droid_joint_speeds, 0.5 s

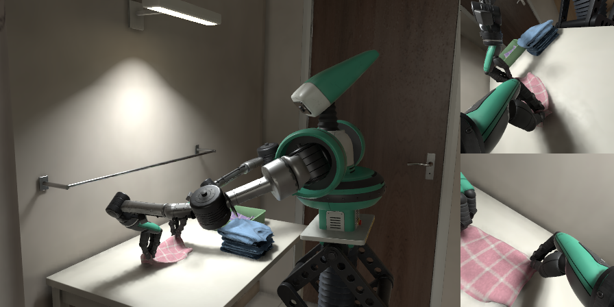R joints 82 14 -101 84 34 -62 96, 565 63 878, 12 15 -98, 99 -5 11, 0, tips 16 41 124, 22 51 126, 7 50 126, -12 47 122, -28 49 109. L joints 63 34 -52 48 -82 95 78, 535 252 870, -2 -5 -100, 31 95 -5, 0, tips 15 -30 123, 21 -44 123, 4 -45 125, -13 -47 122, -27 -49 109. Torso joints 295. Base. Camera -242 1321 1414, 42 -90 -15, -91 -42 1

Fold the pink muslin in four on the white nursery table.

[0.01, 0.00, 0.01, 0.01, 0.01, -0.01, -0.01, 1.00, 0.000, 0.000, 0.000, 0.000, 0.000, 0.000, 0.000, 0.000, 0.000, 0.000, 0.000, 0.000, 0.000, 0.000, 0.000, 0.00, 0.02, 0.01, 0.04, 0.01, 0.00, 0.05, 1.00, 0.000, 0.000, 0.000, 0.000, 0.000, 0.000, 0.000, 0.000, 0.000, 0.000, 0.000, 0.000, 0.000, 0.000, 0.000, 0.000, 0.000, 0.000, 0.000]
